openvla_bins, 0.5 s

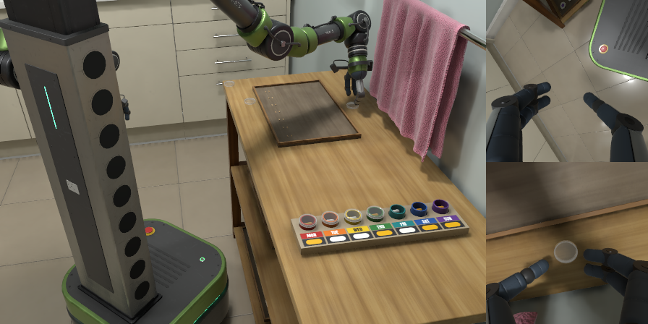R 364 -205 1545, 5 81 58, -6 -58 81, 46, tips 0 -33 131, 12 30 131, -12 30 131. L -437 -138 1661, 18 61 77, -42 76 -50, 49, tips 0 34 146, 12 -33 147, -12 -33 147. Base. Camera 1482, -3 -83 -55

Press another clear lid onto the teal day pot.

128 133 131 128 128 128 93 128 128 128 128 128 128 128 128 128 128 128 128 128 128 128 100 128 128 128 128 128 128 128 128 128 128 128 128
